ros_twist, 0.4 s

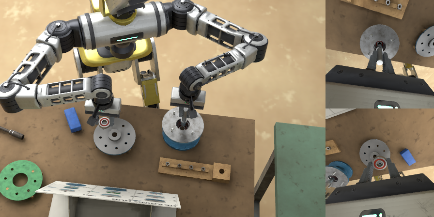R 359 -142 957, 0 0 -100, -38 -92 0, 39. L 392 134 947, 0 0 -100, -39 -92 1, 16. Base. Camera 1249 -288 2466, -50 20 -84, 28 96 6

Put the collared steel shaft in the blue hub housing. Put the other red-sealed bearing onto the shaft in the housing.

right_twist: {linear: {x: 0.000, y: 0.000, z: 0.000}, angular: {x: 0.00, y: 0.00, z: 0.00}}
right_gripper: {position: 0.029}
left_twist: {linear: {x: 0.006, y: -0.001, z: -0.055}, angular: {x: 0.00, y: 0.00, z: 0.00}}
left_gripper: {position: 0.000}
cmd_vel: {linear: {x: 0.000, y: 0.000}, angular: {z: 0.000}}
